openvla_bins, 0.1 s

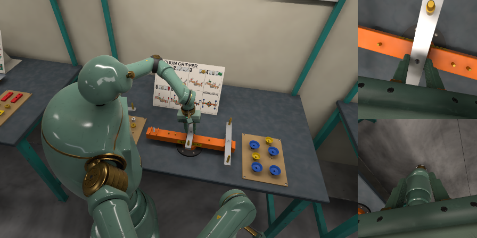R 143 371 727, -3 69 72, -37 66 -65, 45. L 61 62 1181, 11 78 61, -98 -3 22, 30. Base. Camera 1019, 3 -69 -72

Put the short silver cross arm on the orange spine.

128 128 128 128 128 128 104 128 130 130 128 128 128 42 128 128 128
